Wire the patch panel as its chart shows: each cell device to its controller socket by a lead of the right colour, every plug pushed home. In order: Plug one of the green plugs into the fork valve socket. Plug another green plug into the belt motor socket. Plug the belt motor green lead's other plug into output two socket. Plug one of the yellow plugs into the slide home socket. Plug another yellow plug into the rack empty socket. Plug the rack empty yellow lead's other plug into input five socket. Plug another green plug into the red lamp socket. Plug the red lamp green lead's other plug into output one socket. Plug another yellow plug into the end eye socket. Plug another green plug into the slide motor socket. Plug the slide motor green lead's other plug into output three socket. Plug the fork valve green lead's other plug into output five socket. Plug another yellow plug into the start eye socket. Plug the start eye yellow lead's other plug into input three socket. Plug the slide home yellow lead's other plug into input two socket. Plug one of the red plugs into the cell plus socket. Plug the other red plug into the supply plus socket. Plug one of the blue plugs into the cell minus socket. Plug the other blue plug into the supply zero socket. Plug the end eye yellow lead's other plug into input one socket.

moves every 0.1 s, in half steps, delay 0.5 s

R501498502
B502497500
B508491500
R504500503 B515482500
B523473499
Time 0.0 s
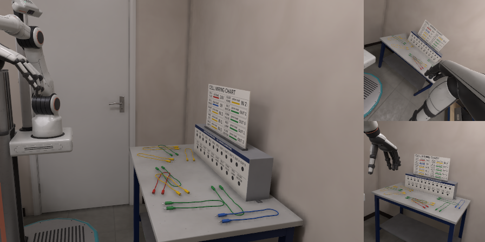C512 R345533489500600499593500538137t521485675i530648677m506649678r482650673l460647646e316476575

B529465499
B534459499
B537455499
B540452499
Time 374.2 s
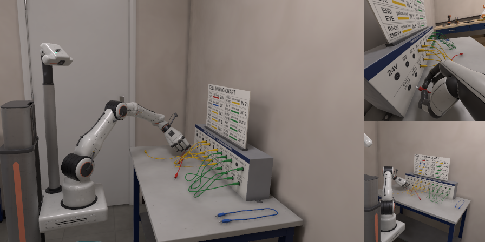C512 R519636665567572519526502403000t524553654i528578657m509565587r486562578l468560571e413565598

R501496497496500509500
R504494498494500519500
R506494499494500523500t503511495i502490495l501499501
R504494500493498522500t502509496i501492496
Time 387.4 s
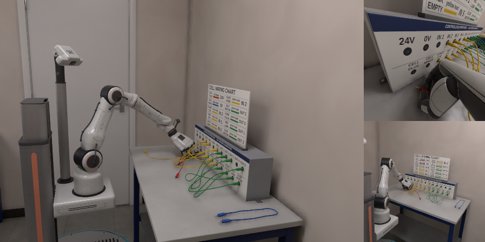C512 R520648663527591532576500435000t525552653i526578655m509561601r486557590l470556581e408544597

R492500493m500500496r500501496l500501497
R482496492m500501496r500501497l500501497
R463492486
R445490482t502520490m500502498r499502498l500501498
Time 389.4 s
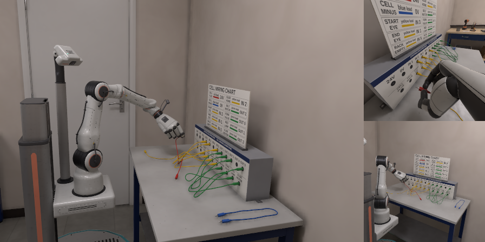C512 R506618660556579527543501409000t524553655i526578657m509564589r486561579l469559572e396540593

R512506501
R504504500t503518490i504482489m500500499
R502502499500500500500t502514493i503486492m500500498r499501498l500501499
R502500499t501510495i502490495
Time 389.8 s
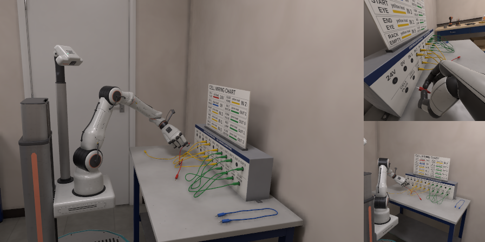C512 R516634664567572519526501403000t524553655i526578657m509564589r486561579l469559572e407548607

Rr500500499
Rm500500501l501499501
hold
hold
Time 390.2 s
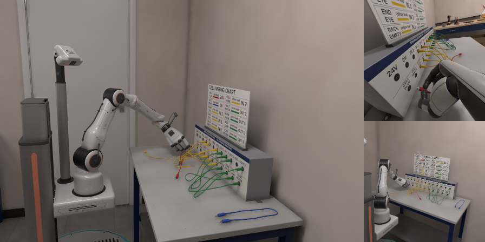C512 R518636665567572519526501403000t524553655i526578657m509564588r486561579l469559572e408549609

R502496499498500510500
R502494499495502521500
R504494500493504524500t502513494i502488493m500500501r500500501
R506496499493504522500t502512495i502489494
R506496499493504522500t503514493i503487492
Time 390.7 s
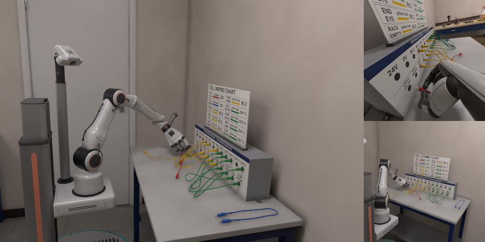C512 R519636665567572519526501403000t524553655i526578657m509564588r486561578l469560571e408549609

R504496500493502522500t502510495i502490495
R504494500495502521500
R506494499496502518500
R506496499495502516500t502512494i502489494
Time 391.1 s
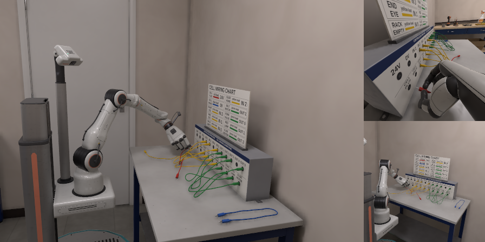C512 R519636665556581515524501403000t524553655i526578657m509564589r486561579l469559572e412551611

R504496500495502516500t502511495
R504496500496502514500t502513494i502488493
R504498500497502511500t502512494i502489494
R507498501499502507500t502511495
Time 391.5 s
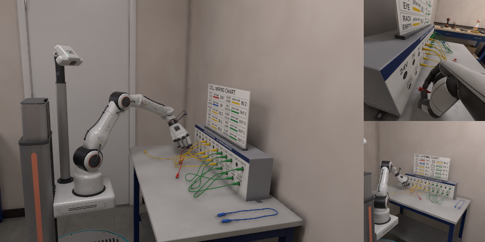C512 R519636665543590510522500402000t524553655i526578657m509564589r486561579l469559572e416555614

R510498502i502490495
R509498500
R507498501
R507496501
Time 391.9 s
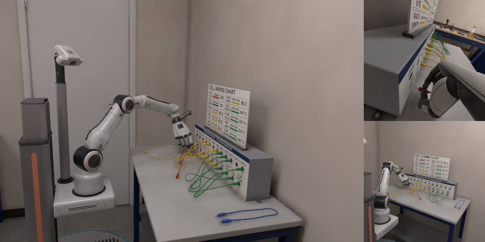C512 R520635665532595506521499402000t524553655i526578657m509564589r486561579l469559572e421560617

R506498499
R506498499
R506498499
R507498501
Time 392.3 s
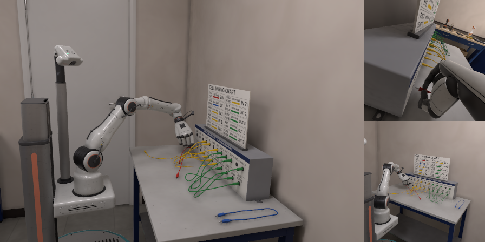C512 R522636666530595505520499402000t524553655i526578657m509564589r486561579l469559572e423562618

R505498502
R504498498i502489494
Rt503514493i503487492
Rt503516492i503485491
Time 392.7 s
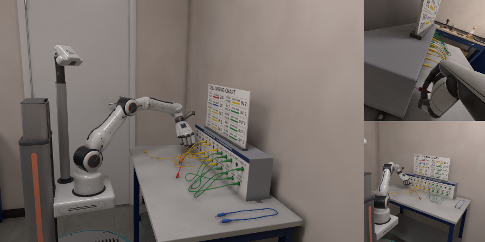C512 R524636666530595505520499402000t524553655i526578657m509564589r486561579l469559572e424563619

Rt504518491i503483490
R502498499t504521489i503480488
R504498500500502500500t504522488i504479487
R510498502499506498500
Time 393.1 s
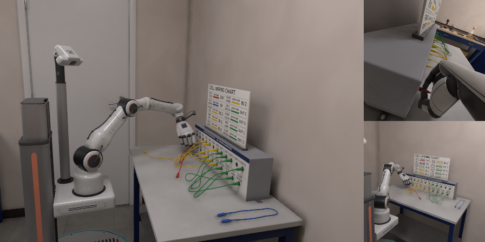C512 R524636667530595505520499402000t524553655i526578657m509564589r486561579l469559572e424563619

R513498502501506497500i504479487
R512498501502504499500
R512496501
R514498501500502500500
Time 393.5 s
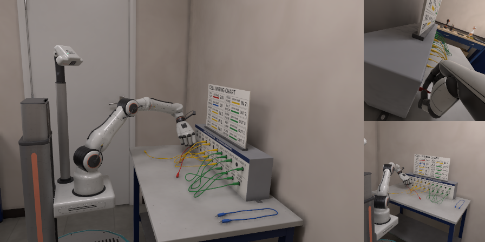C512 R524636667530595505520499402000t524553655i526578657m509564589r486561579l469559572e425564620

R515498503
R515498503
hold
hold
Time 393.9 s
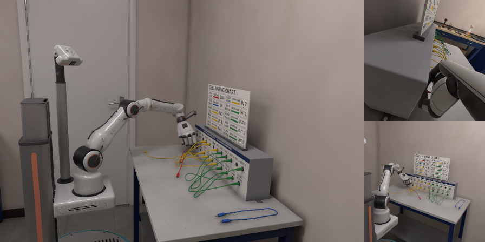C512 R526636667531595504516499401000t523554655i527578657m509564589r486561579l469559572e426566621

R507498501t504516492i503483491
R504498500t501506497i501494497
R502498499t500499500i500501500
R499498498i500501500
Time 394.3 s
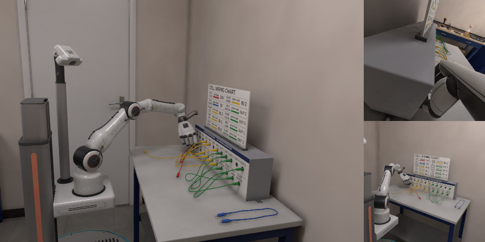C512 R527636668531595504515499401000t522554655i526579657m509564589r486561579l469559572e428568622

R491498496500496500500t500498500i500501500
R485498492499494498500t500497500i500502500
R477498492501490497500t501493500i500506499m500499502r500499502l500499502
R475498491501488497500t502493500i499508499m500499508l501496504
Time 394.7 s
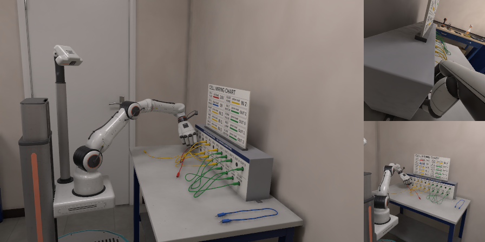C512 R527635668531595504515499401000t522554655i526580658m509564589r486561579l469559572e427568622

R478498489501492497500t502497500i499504499m500499508r500497508l500499506
R484498491502494499500m500500509r500498505l502497506
R490498494i500499500m500499508r500496506l501499507
R494496497500498500500m500498506r500497505l501499506
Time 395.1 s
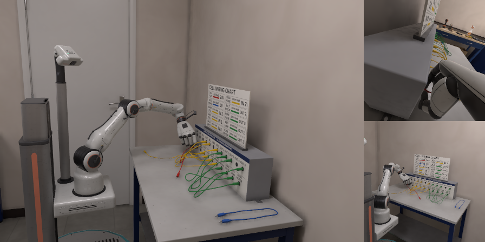C512 R525636667532595506520499402003t522550655i526583657m509564590r486561580l469559572e424563619

R496498497m500500503
Rm500500502r500500503
Rr500501502
hold
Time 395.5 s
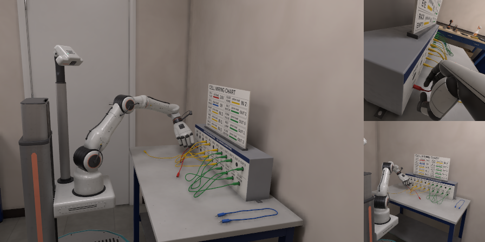C512 R521636666533594508525500403008t524546655i525588657m509563600r486558587l470555579e420558616

R499496498t501498500i500501500r500501502
R495486496501500497500l500500501
R489472492503500496500t500499500
R484454483505502497500
R479438473507506496500
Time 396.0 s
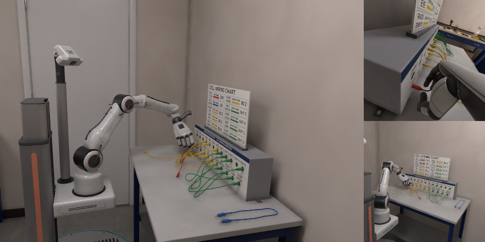C512 R521636666533594508526499403007t524546655i525588657m509561605r486556593l470555584e419558615

R478426459512516493500
R478420451516526492500
R480426445516532492500
R483436443515534494500
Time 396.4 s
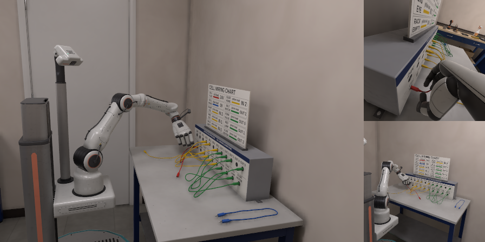C512 R519630664535593510525501403009t524545655i525589657m509562605r486557594l469555585e416554612

R484450440512536496500
R483458439512536496500
R484468436511536499500
R483474434509538500500
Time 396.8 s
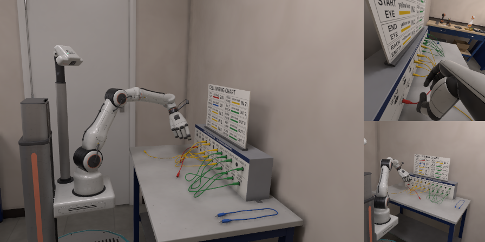C512 R515613655543589514509511401009t524545655i525589657m509562605r486557594l469555585e410547603

R484482436507538501500
R485490438507538501500
R487494437505538502500
R486498440504536503500
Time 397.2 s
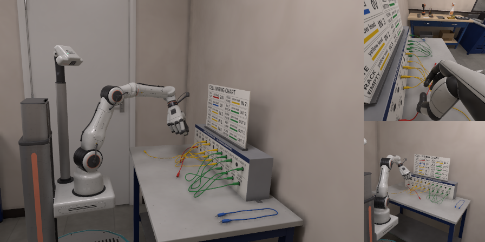C512 R512605643549587511487520403009t524545655i525589657m509562605r486557594l469555585e407545598

R486500440504538503500
R486502440504538503500
R487502441504538503500
R486504444504538503500
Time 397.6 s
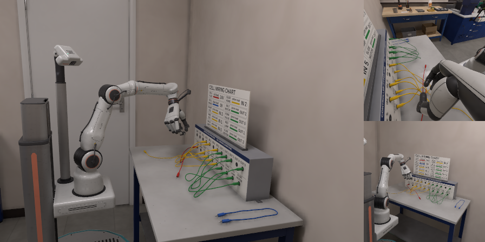C512 R509601628551586502458526413009t524545655i525589657m509562605r486557594l469555585e406543593

R486504444502538504500
R487506441502538504500
R489508442502538504500
R488512443500538504500
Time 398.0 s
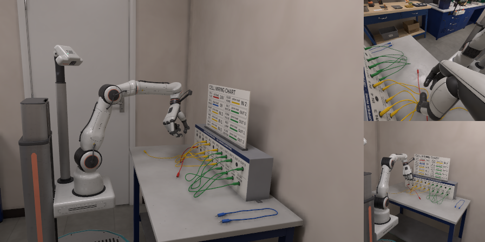C512 R506601614549587491435529430009t524545655i525589657m509562605r486557594l469555585e407542590

R490520447499536507500
R491532450498536510500
R496548459496534514500
R498562467495532516500
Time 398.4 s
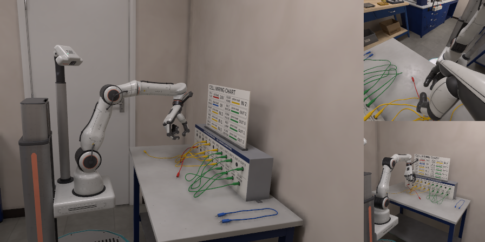C512 R503603601543588480418529451009t524545655i525589657m509562605r486557594l469555585e409542587

R500576475492528518500
R500586479491524521500
R502584487493512520500
R502570492495504516500
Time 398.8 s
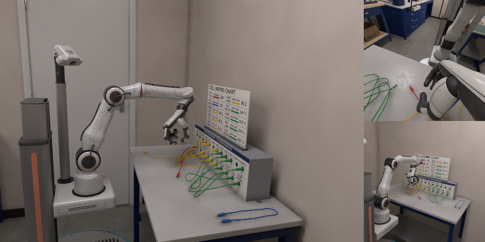C512 R500610590529590469406522476009t524545655i525589657m509562605r486557594l469555585e416545586

R500546496498502510500
R501526497500500504500
R499514498
R499508498501498502500
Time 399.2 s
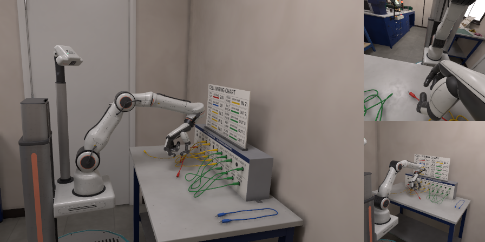C512 R500626585511591460401508491009t524545655i525589657m509562605r486557594l469555585e427550587

hold
R500498500500500500500
hold
hold
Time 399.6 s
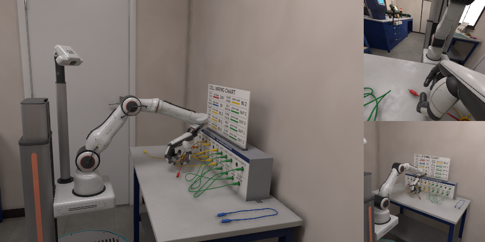C512 R500636585504591458400501492009t524545655i525589657m509562605r486557594l469555585e434556589

hold
hold
R497500499
hold
hold
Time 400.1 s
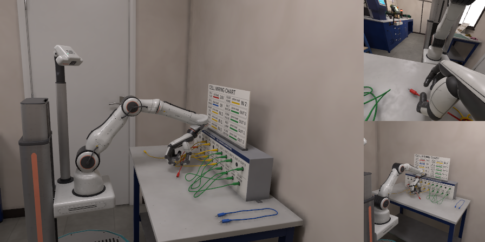C512 R500637585503591458400500492009t524545655i525589657m509562605r486557594l469555585e435556589

hold
R499502494500496500500
R498506488500490500500
R498512479500484500500
R497520472500476500500
R497526470500474500500
R497524474500478500500
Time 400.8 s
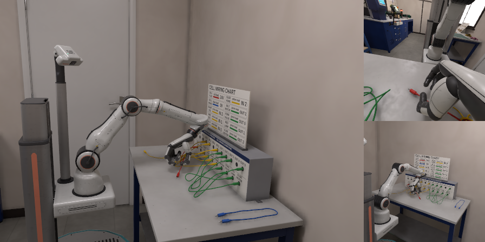C512 R500637585504591458400500491009t524545655i525589657m509562605r486557594l469555585e434556589

R498526479500488500500
R499528485
R500522491
R498516496
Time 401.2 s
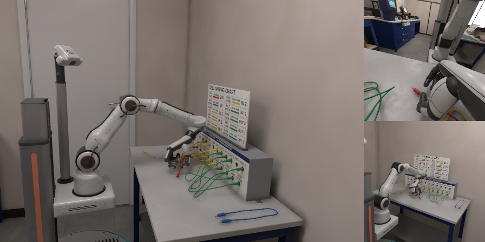C512 R500640580509591459402500479009t524545655i525589657m509562605r486557594l469555585e432554588

hold
hold
Ri499500500
Rt500505500i500495500
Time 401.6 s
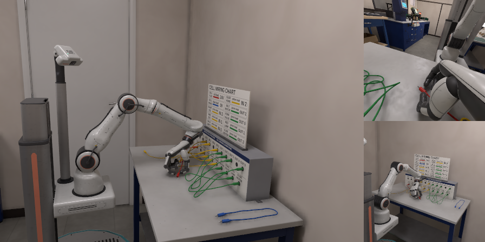C512 R500647576513591460405500469009t524545655i525589657m509562605r486557594l469555585e431553588

hold
Ri501495500
Rt499502500i500495500
hold
Rt500502499i501497498m500500499r500501499l501500499
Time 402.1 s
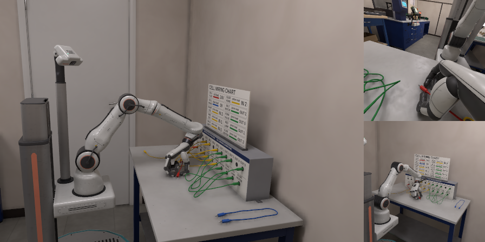C512 R500648575513591460405500470009t525545654i525588656m509562605r486557594l469555585e431553588

Rt501510495i502490494m500500496r500500496l501501496
Rt502517491i503484490m500500495
Rt502517492i503483491m500500495r500500496l501501496
Rt501512496i502488495m500500495r500500496l501501496
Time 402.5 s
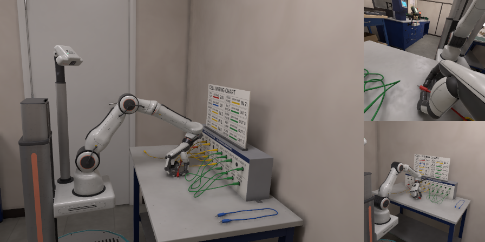C512 R500648575513591460405500470001t525550654i526582657m509561605r486557594l469555585e431553588

Rt501508498i502493497r499500496
Rm500500496r499501496l500501497
Rt501511496i502489495m500500496r500501496l500500497
Rt501512495i501488494m500500496r500501496l500501497
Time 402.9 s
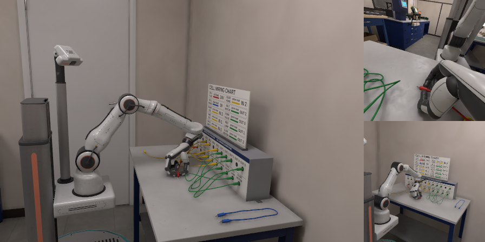C512 R500649575513591460405500470000t525552652i526580655m509562602r486557591l470556582e431553588

Rt502514494i502486492m500500496r500501496l500501497
Rt502516493i503484491m500501496l500501497
Rt503518492i504482490r499502498l500501498
Rt503519491i504481489m500502498
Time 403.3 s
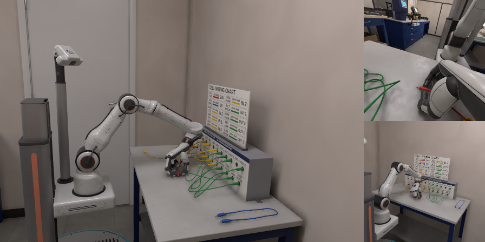C512 R500649575513591460405500470000t525552653i527580656m509562596r486557585l470558577e431553588

Rr499502499
Rr500502499
hold
hold
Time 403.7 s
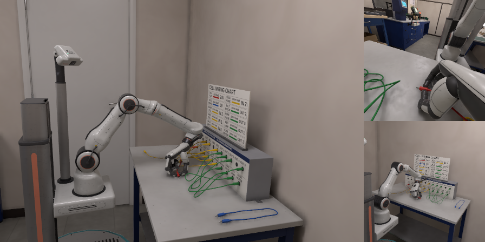C512 R500649575513591460405500470000t524553653i526579656m509563590r486558581l469559573e431553588

hold
hold
hold
hold
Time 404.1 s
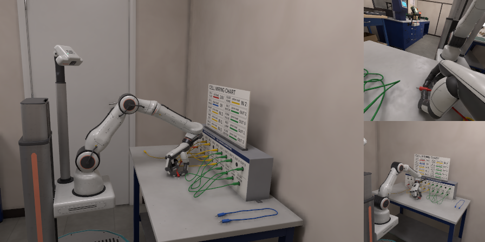C512 R500649575513591460405500470000t524553653i526579656m509564589r486561580l469560572e431553588

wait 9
R499494498
R497484499
R496468497t503515494i503484492m500500499r500501499l500500499
R495456498499498498500t502511496i502488494m500500498r499501498l500501498
R487450498499486498500t502509497i502490495l500501499
R482448496497472499500t503512496i503488494m499500500l501500500
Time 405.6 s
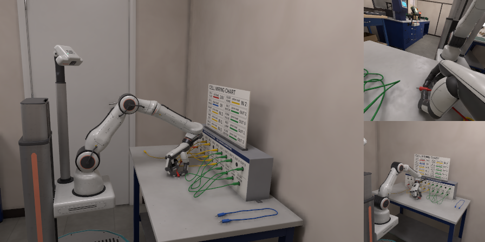C512 R500648575513591460405500470000t524553652i526579656m509564589r486561580l469560572e431553588

R473436496495464498500t503514494i503486492m500500501r500500501l501499501
R463424495495464498500t503516493i503484491
R451414492495464498500t503518492i502482489m500500501
R442410493494466497500t504519491i502480488
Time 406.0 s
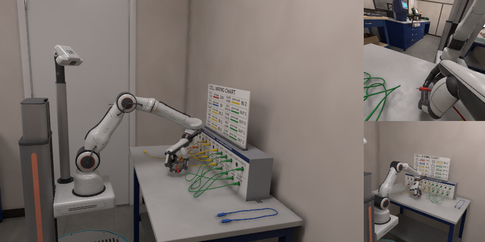C512 R499640575515591460406501465000t523552653i526580657m509564587r485562578l468560571e426550587

R437412502495468496500
R435414514496470497500
R435422530495472498500
R436430546495474498500
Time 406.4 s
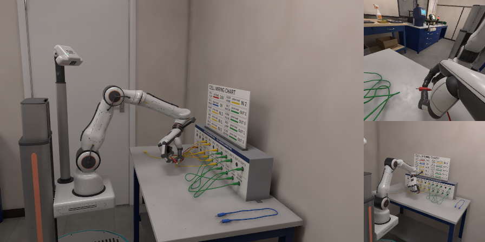C512 R493626574526589463418501443000t523553653i529579657m509564588r485561579l468560572e412543584

R439436560496474500500
R444446569497476499500
R451456578499476498500
R460464587499476498500
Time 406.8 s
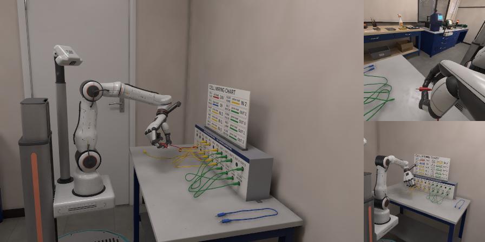C512 R478605578539587470437502422000t522554653i527579657m509564589r485561579l468559572e383537573

R472474597499476498500
R485484603499476498500
R496494607499476498500
R504504605501478497500
